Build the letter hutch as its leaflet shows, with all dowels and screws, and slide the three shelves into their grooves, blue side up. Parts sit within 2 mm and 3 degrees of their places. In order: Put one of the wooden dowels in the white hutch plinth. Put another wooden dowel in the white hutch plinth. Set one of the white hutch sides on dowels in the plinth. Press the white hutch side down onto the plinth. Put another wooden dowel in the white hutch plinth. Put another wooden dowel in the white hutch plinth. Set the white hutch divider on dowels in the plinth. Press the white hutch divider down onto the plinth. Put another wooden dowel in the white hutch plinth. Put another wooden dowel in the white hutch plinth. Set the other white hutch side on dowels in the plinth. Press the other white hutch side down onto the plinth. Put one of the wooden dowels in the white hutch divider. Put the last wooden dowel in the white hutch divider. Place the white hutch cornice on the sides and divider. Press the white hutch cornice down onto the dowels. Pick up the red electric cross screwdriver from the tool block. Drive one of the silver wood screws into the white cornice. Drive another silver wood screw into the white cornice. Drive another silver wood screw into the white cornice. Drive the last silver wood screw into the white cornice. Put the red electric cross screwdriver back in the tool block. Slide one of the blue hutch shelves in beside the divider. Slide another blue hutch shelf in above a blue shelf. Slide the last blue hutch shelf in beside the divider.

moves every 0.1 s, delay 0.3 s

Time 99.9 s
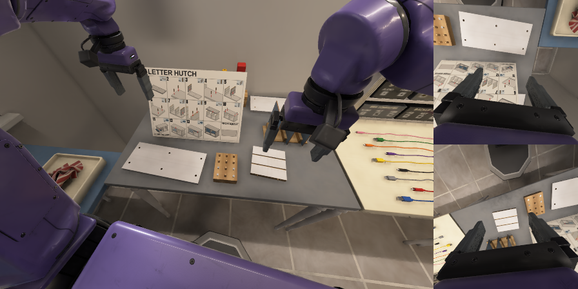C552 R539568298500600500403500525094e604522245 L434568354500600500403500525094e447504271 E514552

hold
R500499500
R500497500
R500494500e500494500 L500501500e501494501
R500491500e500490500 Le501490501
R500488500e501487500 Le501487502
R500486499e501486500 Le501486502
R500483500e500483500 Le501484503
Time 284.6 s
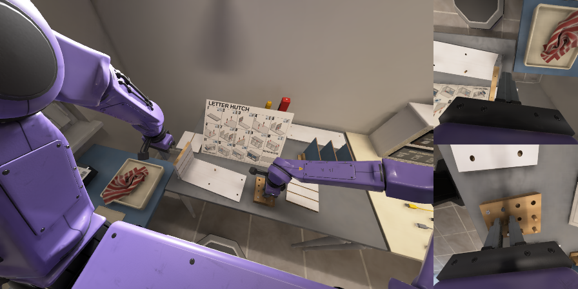C552 R554666309500600500527500596016e611563271 L448626332500600501407500536000e455507277 E514552

hold
R499495500
R499488500
R499476500
R496470501500499500500
R487475503500493500500
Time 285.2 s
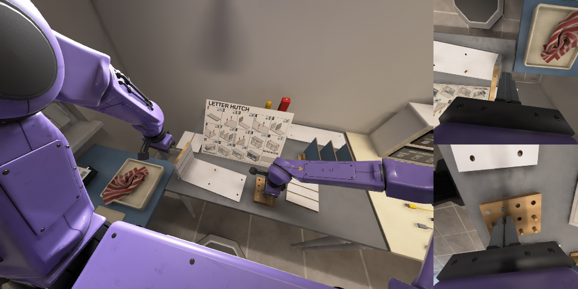C552 R554666309500600500527500596006e611563271 L448626332500600501407500536000e455507277 E514552

R476486505500487500500
R467495507500482500500
R462498508500481500500
R461500507500481500500
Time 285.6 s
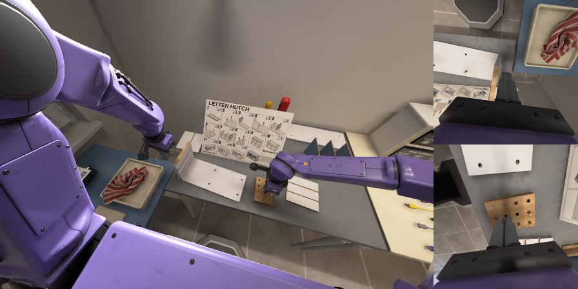C552 R551656310500600500522500597006e610557271 L448626332500600501407500536000e455507278 E514552

R461500506500482501500
R462500506500481501500
R462500506500481501500
R462500506500481500500
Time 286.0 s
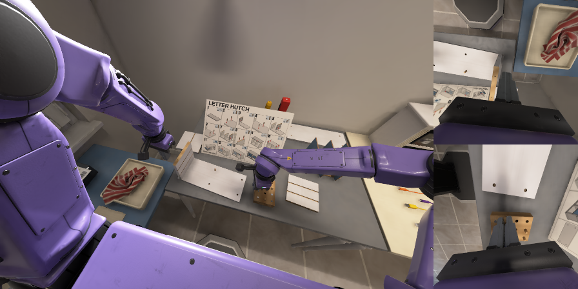C552 R540655312501600500501500600006e603557277 L448626332500600501407500536000e455507277 E514552

R461500506500482500500
R462499506500482501500
R462499506501481501500
R462500506501481501500
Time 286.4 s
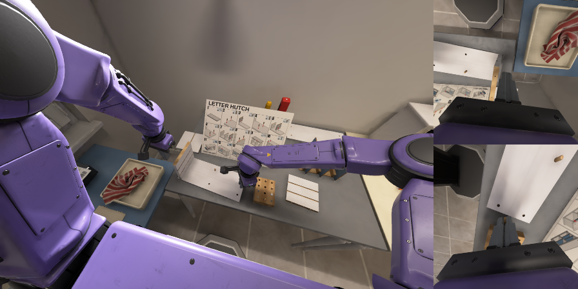C552 R525655315500600500477500597006e591558285 L448626332500600501407499536000e455507277 E514552

R461500507500481500500
R462501507500482500500
R463504508500483500500
R463510508500489501500
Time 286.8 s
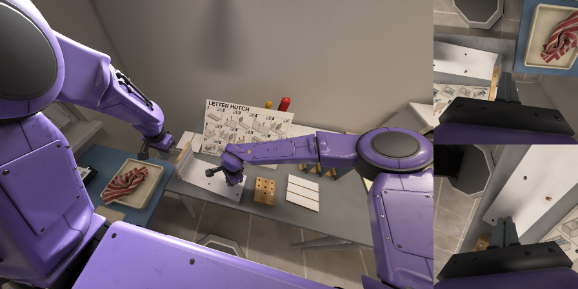C552 R509655317500600500452500588006e576561291 L448626332500600501407500536000e455507278 E514552

R465515508
R472514507501499501500
R482511505
R491506503
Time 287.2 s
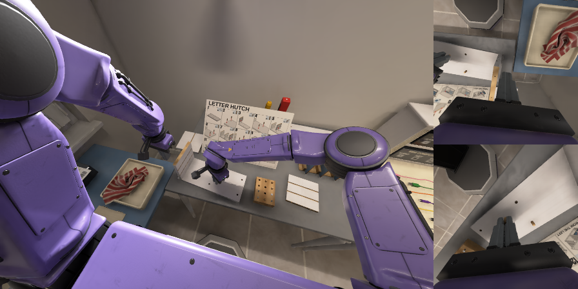C552 R495657321500600499436501577006e564566294 L448626332500600501407500536000e455507277 E514552

hold
R500500500
hold
hold
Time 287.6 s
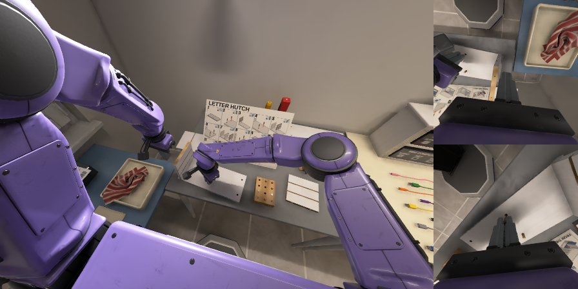C552 R489661322500600500436500577006e559569294 L448626332500600501407500536000e455507277 E514552

hold
R501504500
R501507501
R501510501
R501509501
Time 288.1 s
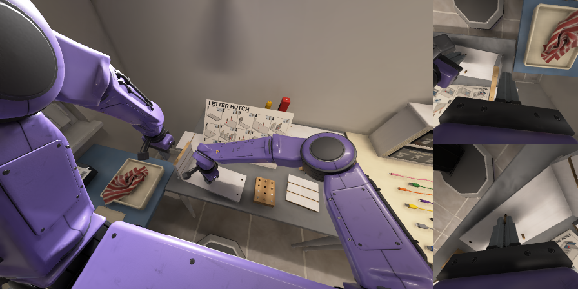C552 R489661322499600500436500577006e559569294 L448626332500600501407500536000e455507277 E514552

hold
R500503500
hold
hold
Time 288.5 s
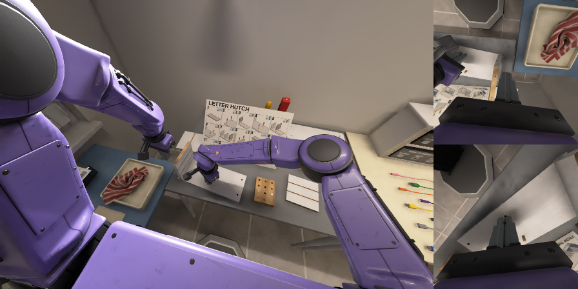C552 R489665323499600500436500577006e558571294 L448626332500600501407500536000e455507277 E514552

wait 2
R501500500
R501501500
R501502500
hold
R500502500
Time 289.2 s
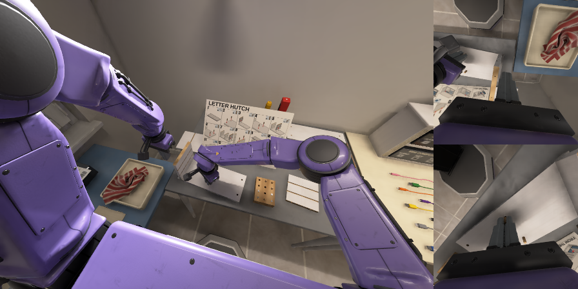C552 R489665323499600500436500577006e558571294 L448626332500600501407500536000e455507277 E514552

hold
R500502500
R500502500
R500503500
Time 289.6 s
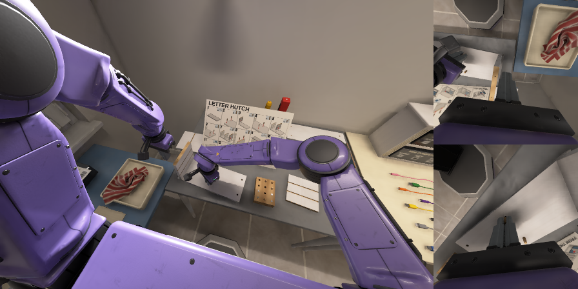C552 R489666323499600500436500577006e558571294 L448626332500600501407500536000e455507277 E514552

hold
R500502500
R500503500
hold
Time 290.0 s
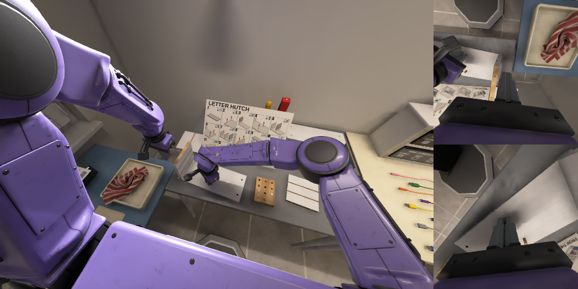C552 R489667323499600500436499577006e558572295 L448626332500600501407500536000e455507278 E514552

R500503500
R500503500
R500504500
hold
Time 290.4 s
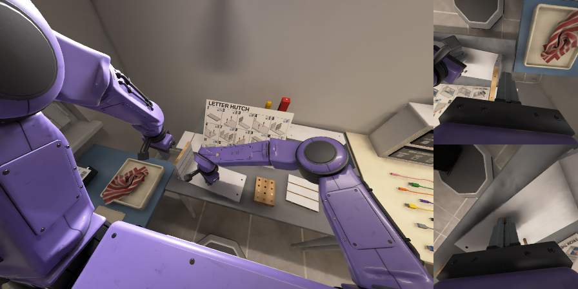C552 R489667323499600500436499577006e558572295 L448626332500600501407500536000e455507278 E514552

R500505501
R500505501
hold
R500505501
R500506501
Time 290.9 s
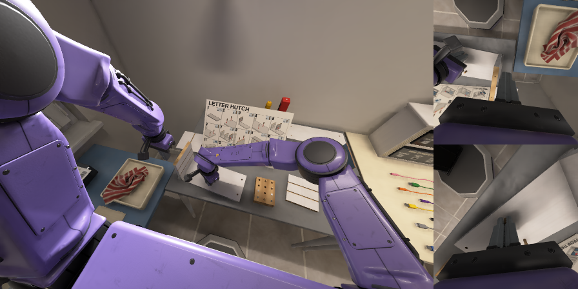C552 R489667323500600500436500577006e558573295 L448626332500600501407500536000e455507278 E514552

R500507501
R500507501
R500507501
hold
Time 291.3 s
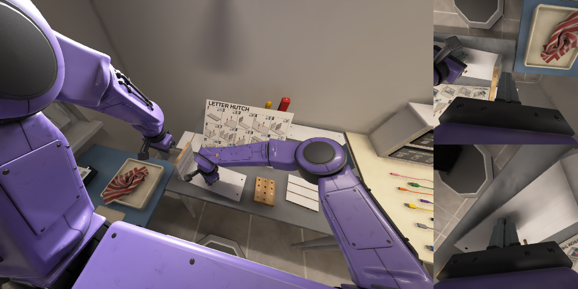C552 R489668323499600500436500577006e558573295 L448626333500600501407500536000e455507278 E514552

R500507500
hold
R500508500
R500509500
R500509500
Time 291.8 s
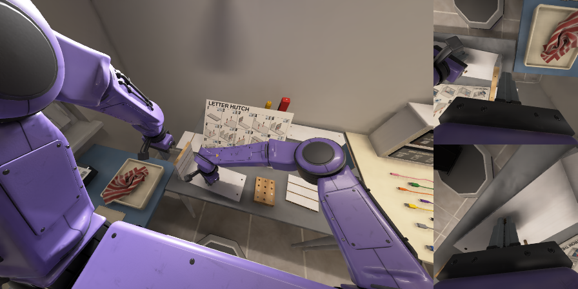C552 R489668323499600500436499577006e557573295 L448626333500600501407500536000e455507278 E514552

R500509501
hold
R500510501
R500501501
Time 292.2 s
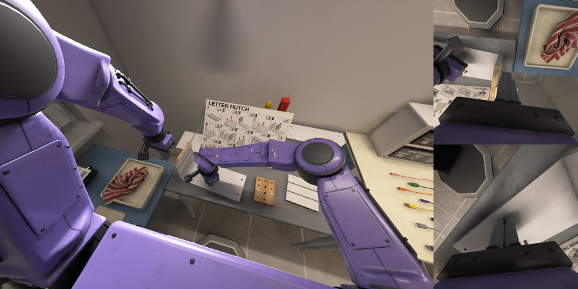C552 R489669323499600500436499577006e557574295 L448626333500600501407500536000e455507278 E514552

hold
hold
hold
hold
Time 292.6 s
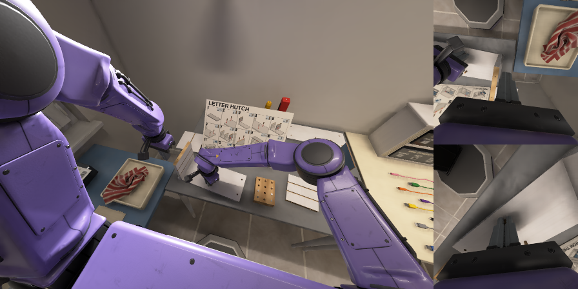C552 R489669323500600500436500577006e558574295 L448626332500600501407500536000e455507278 E514552

hold
R500501500500500500515
R500501500500500500512
hold
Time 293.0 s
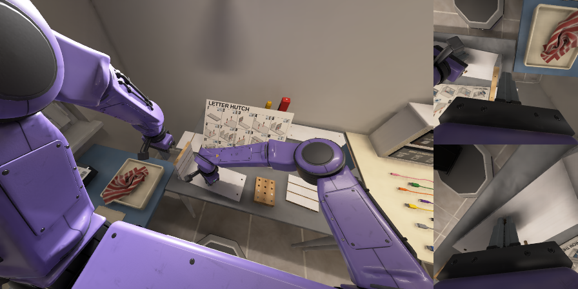C552 R489669323500600500436500577006e557574295 L448626332500600501407500536000e455507278 E514552

hold
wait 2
R500497499
R500493499
R500487500
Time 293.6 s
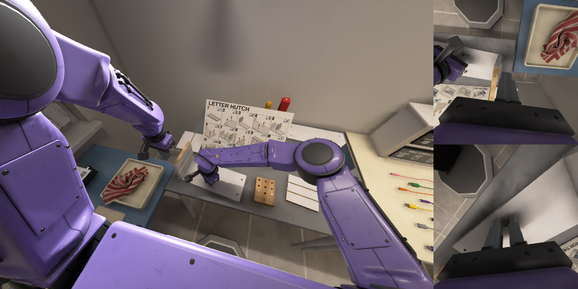C552 R489669323500600500436500577018e557574294 L448626332500600501407500536000e455507277 E514552

R500484500500500499482
R501486499
R502492497
R502499496
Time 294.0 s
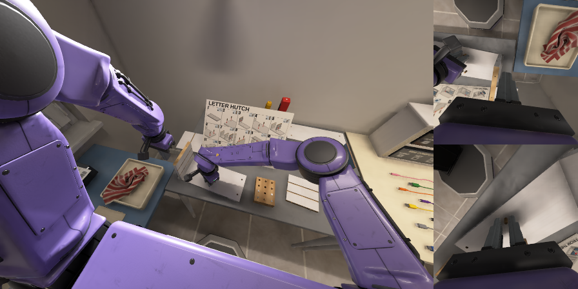C552 R489665323500600500436500577006e558571294 L448626332500600501407500536000e455507277 E514552

R502502497
R501503499
hold
hold
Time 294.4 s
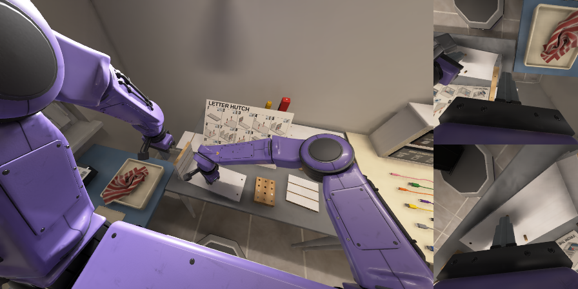C552 R490664322500600500436500577000e559570294 L448626332500600501407500536000e455507278 E514552

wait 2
R501501500
hold
R501502500
R500502500
R500502500
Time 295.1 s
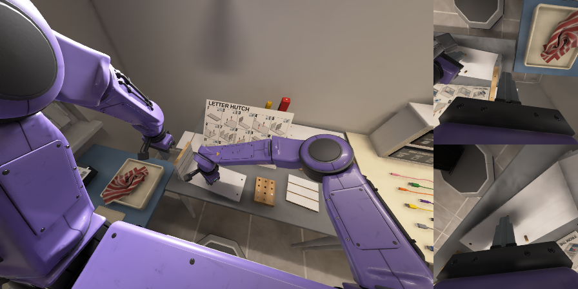C552 R490664322500600500436500577000e559570294 L448626332500600501407500536000e455507278 E514552

hold
R500502500
R500502500
R500502500
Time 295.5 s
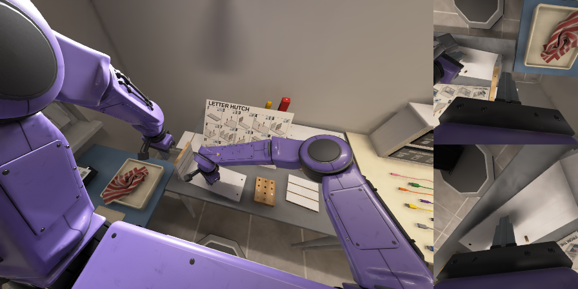C552 R490665322500600500436500577000e559571294 L448626332500600501407500536000e455507277 E514552

R500502500
R500502500
R500502500
R500502500
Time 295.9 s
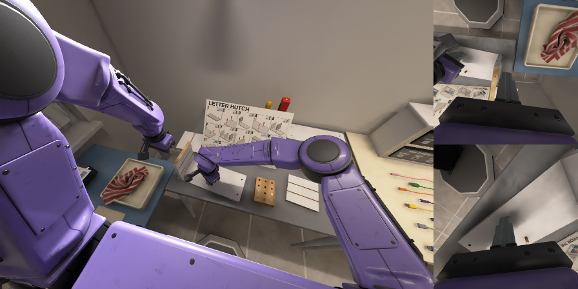C552 R490666322500600500436500577000e559571294 L448626332500600501407500536000e455507277 E514552

R500502500
R500503500
R500504500
hold
R501505499
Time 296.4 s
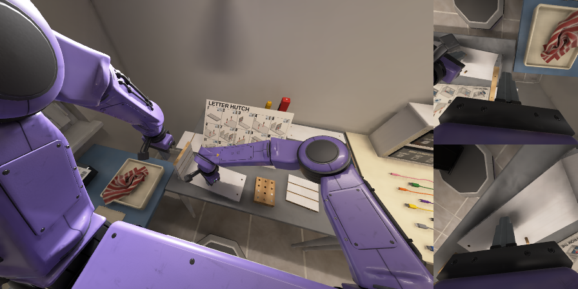C552 R490666322500600500436500577000e558571295 L448626332500600501407500536000e455507278 E514552

R500506499
hold
R500507500
R500508500
R501509500
R501510499
hold
R500511499499500500500
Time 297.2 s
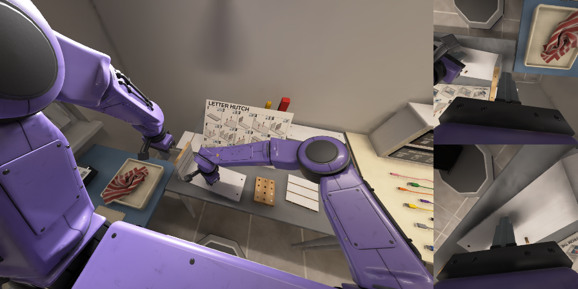C552 R490666323500600501436500577000e558572295 L448626333500600501407500536000e455507278 E514552

R500512499
hold
R500513500
R500514500
R500501502500500500500
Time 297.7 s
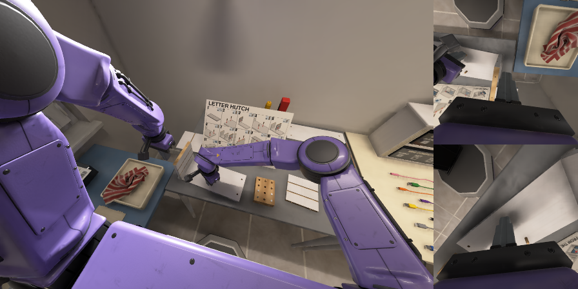C552 R490666323500600501436499577000e558572295 L448626333500600501407499536000e455507278 E514552

R500501501499500500500
hold
hold
hold
hold
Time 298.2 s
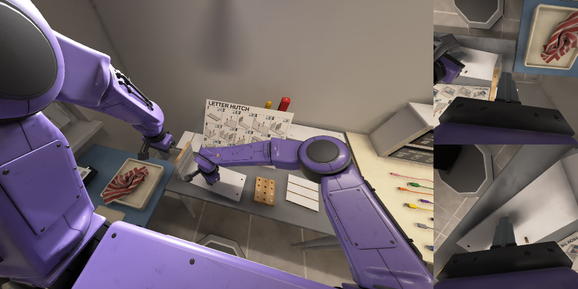C552 R490666322500600501436500577000e559571294 L448626332500600501407500536000e455507277 E514552

R500498499
R501494499
R503491504
R505491510
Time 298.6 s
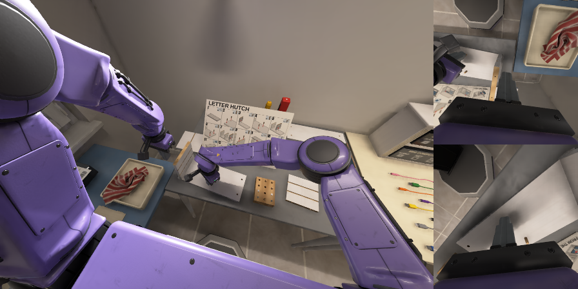C552 R490666322500600500436500577000e559571295 L448626332500600501407500536000e455507278 E514552

R508494519
R509498524
R510501528
R510502529
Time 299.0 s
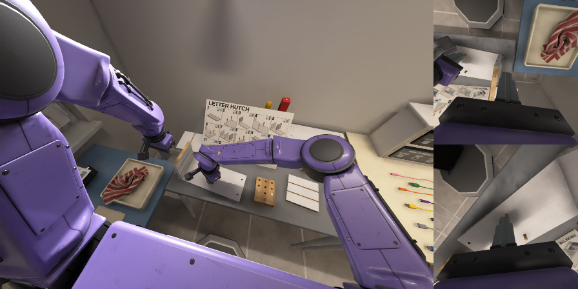C552 R491663324500600500436500577000e560570295 L448626332500600501407500536000e455507278 E514552

R510501528
R510501524
R507503517500500500500
R504505509
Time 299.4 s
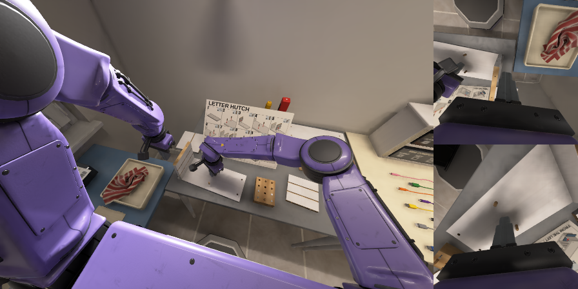C552 R495663334500600500436500577000e559572294 L448626332500600501407500536000e455507277 E514552

hold
hold
hold
hold
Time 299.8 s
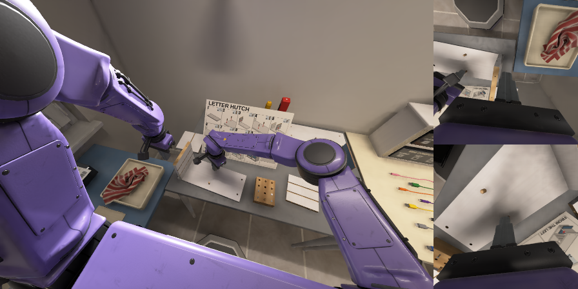C552 R497664340500600500436500577000e558574294 L448626332500600501407500536000e455507277 E514552

R501501501
hold
R501502501
R500502500
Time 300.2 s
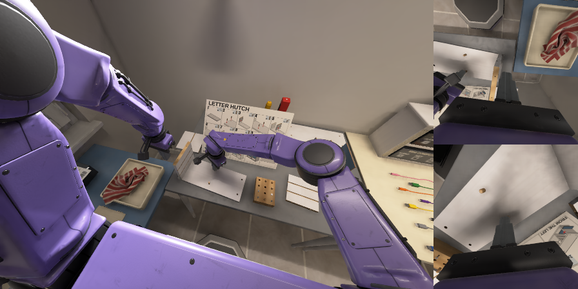C552 R497665340500600500436500577000e558574295 L448626332500600501407500536000e455507278 E514552

R500502499
R500502499
R500502500
R500502500
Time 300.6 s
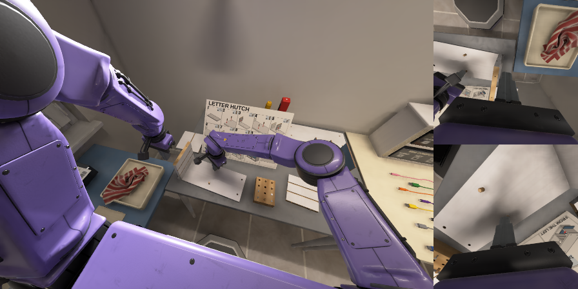C552 R497665341500600500436500577000e558575294 L448626332500600501407500536000e455507277 E514552

R500502500
R500502499
R500503499
hold
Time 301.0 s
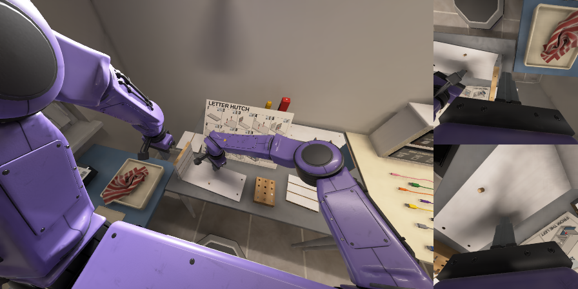C552 R497666340500600500436500577000e558575295 L448626332500600501407500536000e455507278 E514552

R500504499
hold
R501505499
hold
R501506500
R501507500
R501508500
hold
R501509500499500499500
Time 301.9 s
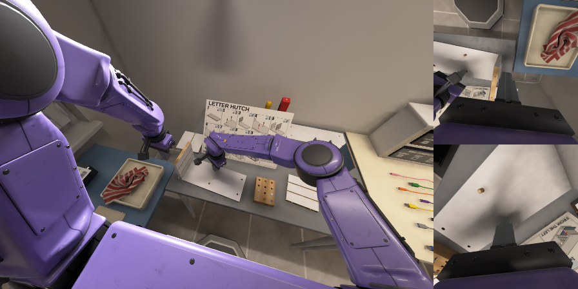C552 R497666341500600500436499577000e558576295 L448626333500600501407500536000e455507278 E514552

R501510500
R501511500
R501512500
hold
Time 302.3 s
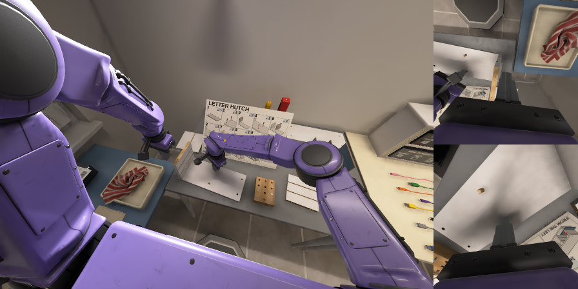C552 R497666341500600500436500577000e558576295 L448626333500600501407500536000e455507278 E514552

R501513500
R501514500
R501515500
R500501502499500500500
R500501501
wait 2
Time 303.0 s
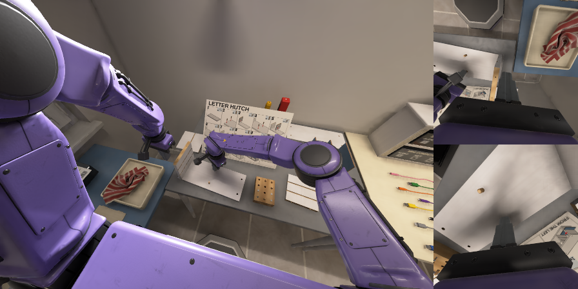C552 R497666342500600501436499577000e558576296 L448626333500600501407499536000e455508279 E514552

hold
hold
R501492499
R501482499
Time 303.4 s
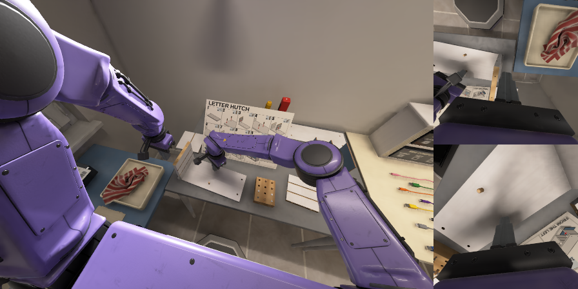C552 R497666341500600500436500577000e558576295 L448626332500600501407500536000e455507277 E514552

R500474500
R500475500
R499483500
R500492500
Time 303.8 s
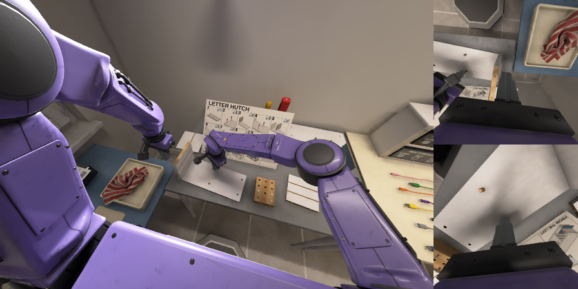C552 R498662340500600500436500577000e559572294 L448626332500600501407500536000e455507277 E514552

hold
hold
hold
hold
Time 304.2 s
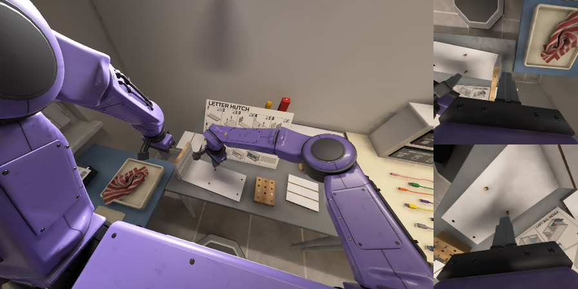C552 R497657341500600500436500577000e560570294 L448626332500600501407500536000e455507277 E514552

R505499498500502500514
R512498495500505500509
R524497492500509500500
R534495490500512500500
R541493488500514499500
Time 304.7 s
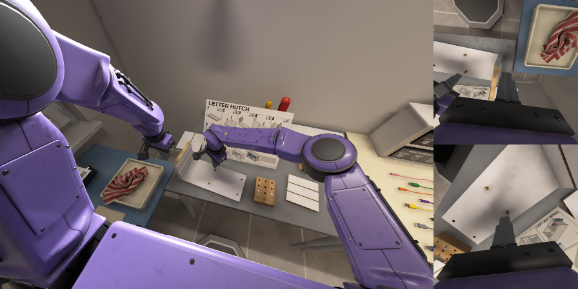C552 R499656340500600500438500578014e562569294 L448626332500600501407500536000e455507277 E514552

R544491488500515499508
R545492486500516500500
R546492486500517500515
R546493484499516500500
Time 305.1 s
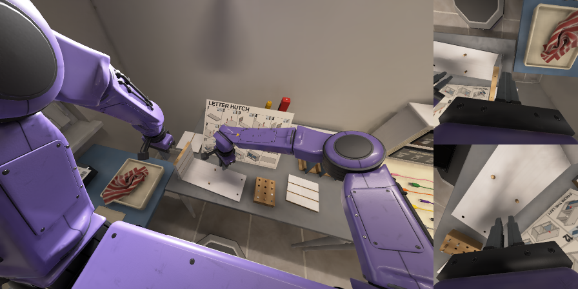C552 R509655337500600500448500586014e572565293 L448626332500600501407500536000e455507277 E514552

R546494485499516500500
R545498486499515500500
R545501488500514499504
R546504490499513499500
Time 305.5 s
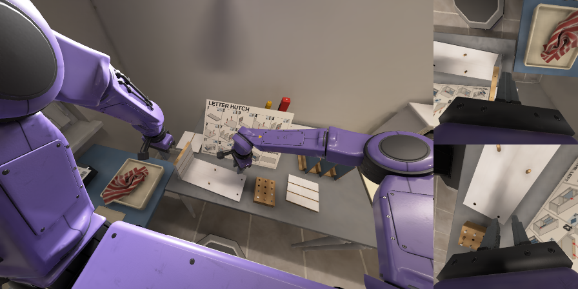C552 R528652331500600500469500595028e591560285 L448626332500600501407500536000e455507278 E514552

R546505491499513499500
R546505490499513500500
R545504490500513500503
R546504490500513500500
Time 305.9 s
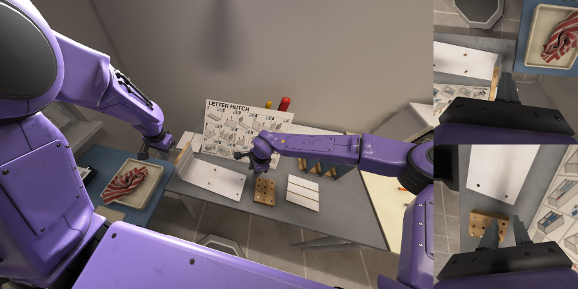C552 R545652327500600500487500599032e603559277 L448626332500600501407500536000e455507278 E514552

R546504490500514499500
R546503489499514499500
R546502489499513499504
R546502490500513500500
